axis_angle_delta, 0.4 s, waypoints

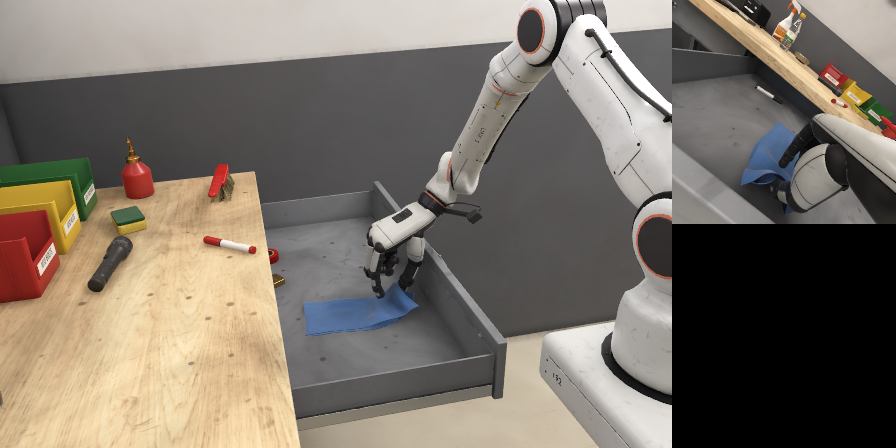R 288 -527 48, 14 1 -99, 99 9 14, 11, tips 21 43 177, 22 89 178, 9 62 106, -14 57 94, -30 55 84. Camera 560 478 669, -15 -90 -40, -98 18 -6

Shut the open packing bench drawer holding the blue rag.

position: 0.1 -1.0 7.9; rotation: 0.72 0.55 0.42 0.2; gripper: 1.4; thumb: 0.0 -0.3 0.0; index: -0.1 0.3 0.0; middle: 0.0 -0.1 -0.1; ring: 0.0 0.0 0.0; little: 0.1 0.0 0.0
